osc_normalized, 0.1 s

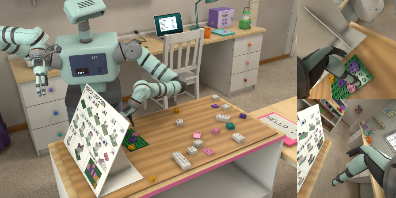R 515 -152 332, 3 0 -100, 100 0 3, 81, tips 13 -10 103, 18 89 104, 3 89 105. L 424 148 51, 0 -1 -100, -42 91 -1, 81, tips 13 10 103, 20 -89 104, 6 -90 105. Base. Camera 1622 111 797, -89 12 -45, 15 99 -4

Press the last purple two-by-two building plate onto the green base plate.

[0.000, 0.000, 0.000, 0.000, 0.000, 0.000, -1.00, 0.000, 0.000, 0.000, 0.000, 0.000, 0.000, 0.000, 0.000, 0.000, -0.002, -0.003, -0.004, 0.004, -0.005, -0.083, -0.64, 0.000, -0.042, 0.000, 0.000, 0.039, 0.001, 0.000, 0.035, 0.000, 0.000, 0.000, 0.000]
